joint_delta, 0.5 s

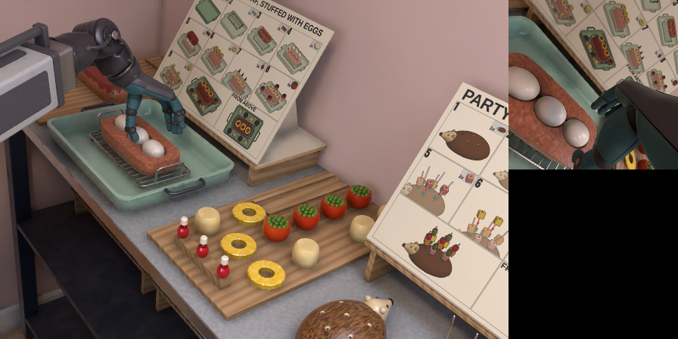R joints -31 96 23 -26 -66 25, 593 245 95, 2 -20 -98, 99 10 0, 69, tips 15 6 122, 21 90 122, 4 90 123, -12 90 120, -28 90 104. Torso joints 605. Base. Camera 82 -802 731, 51 69 -52, 84 -53 12

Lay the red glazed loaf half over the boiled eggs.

R452532548526471555524t499478497i500520494m500521497r500521497l499516492 B500500500
